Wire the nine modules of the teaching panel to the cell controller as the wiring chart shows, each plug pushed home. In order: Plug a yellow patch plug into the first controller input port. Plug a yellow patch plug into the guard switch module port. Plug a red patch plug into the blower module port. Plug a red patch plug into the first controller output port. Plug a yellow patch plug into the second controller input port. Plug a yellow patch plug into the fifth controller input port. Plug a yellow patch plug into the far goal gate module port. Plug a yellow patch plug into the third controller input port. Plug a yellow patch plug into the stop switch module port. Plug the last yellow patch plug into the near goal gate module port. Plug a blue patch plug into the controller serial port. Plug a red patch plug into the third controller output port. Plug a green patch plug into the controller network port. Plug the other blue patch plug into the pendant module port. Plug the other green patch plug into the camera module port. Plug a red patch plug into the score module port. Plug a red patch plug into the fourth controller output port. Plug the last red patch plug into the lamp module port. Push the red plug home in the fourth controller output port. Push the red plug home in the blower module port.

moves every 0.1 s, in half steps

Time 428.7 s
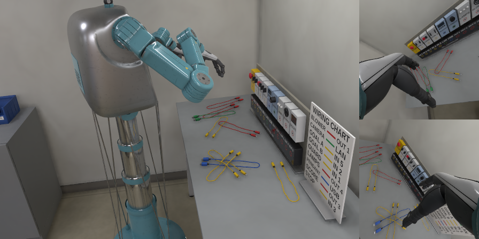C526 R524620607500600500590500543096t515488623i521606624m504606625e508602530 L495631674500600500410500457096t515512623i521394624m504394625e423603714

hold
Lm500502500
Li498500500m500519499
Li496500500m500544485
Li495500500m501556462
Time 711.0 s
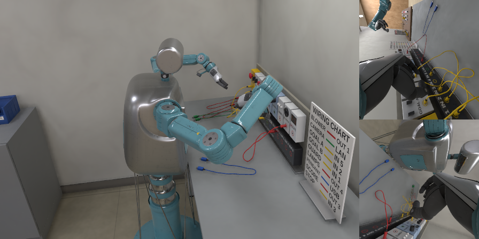C526 R561643557532574559412500547015t517526607i517568608m506544574e520640485 L555672702566575506491500600011t518472606i518434607m506457574e455639742

R474500528500462500500e530496523
R474502528499462501500
R472504526499464501500
R471506525500464500500
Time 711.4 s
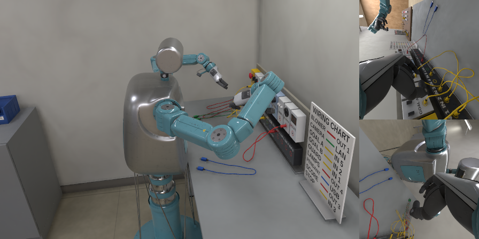C526 R555643563514575565402500521015t517526607i517568608m506544574e527639491 L555672702566575506491500600011t518472606i518434607m506457574e455638742

R471508525500462500500
R471514525500462500500
R468520525500464500500
R467524523500464500500e522508524
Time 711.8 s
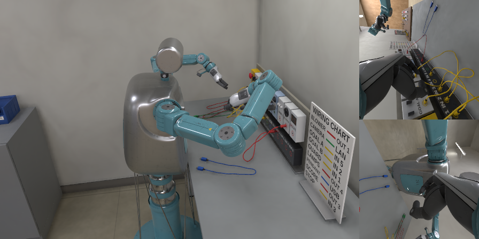C526 R547646568496574567400500493015t517526607i517568608m506544574e533641497 L555672702566575506491500600011t518472606i518434607m506457574e455638742

R465528522499462501500e522510524 L500500500
R462534522499462501500e522516526
R460540522500464500500e519522526
R458548521500464500500e516526524
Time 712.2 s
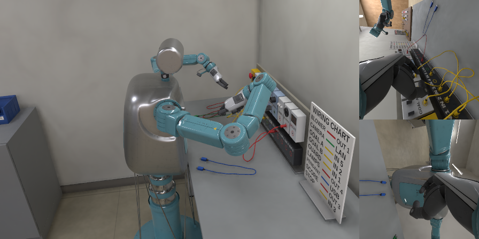C526 R539653573477575563406500466015t517526607i517568608m506544574e537645502 L555672702566575506491500600011t518472606i518434607m506457574e455639742

R457558519500462500500e515530525
R455568518500462500500e513536527
R449574515500464500500e509542525
R447582515500464500500e508550527
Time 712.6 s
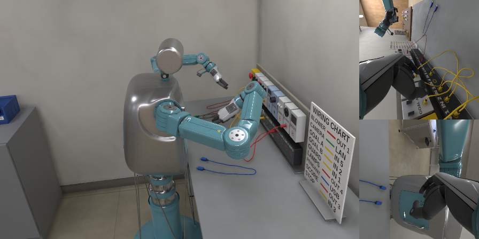C526 R528668577461575554419500441015t517526607i517568608m506544574e540652508 L555672702566575506491500600011t518472606i518434607m506457574e455639742

R448586514500466500500e506550528
R448590514499466501500e504548528
R447590513500466500500e505534527
R448590511500468500500e504534531
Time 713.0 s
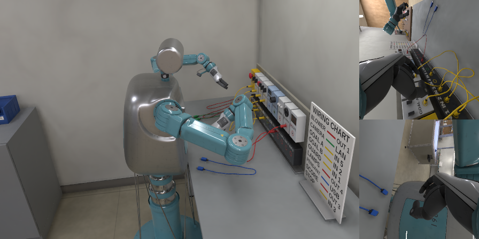C526 R516687579448574542437500422015t517526607i517568608m506544574e541662514 L555672702566575506491500600011t518472606i518434607m506457574e455639742

R454592511500470500500e505532532
R461592509500476500500e502528530
R469590506500482500500e496534524
R483578503500488497500e492534517
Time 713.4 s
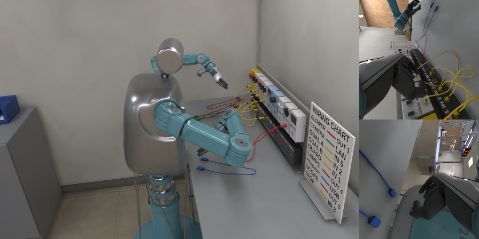C526 R507707581440574531453499412015t517526607i517568608m506544574e541669520 L555672702566575506491500600011t518472606i518434607m506457574e455639742

R493560502500494497500
R497532500
R500512500
hold
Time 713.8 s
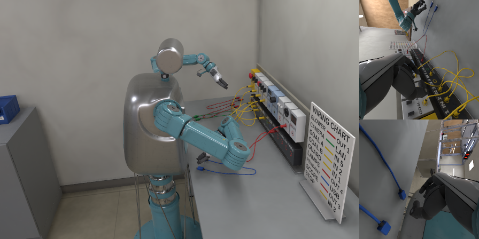C526 R506715581440574530455500411015t517526607i517568608m506544574e540673521 L555672702566575506491500600011t518472606i518434607m506457574e455639742

hold
hold
R500518500
R501534499
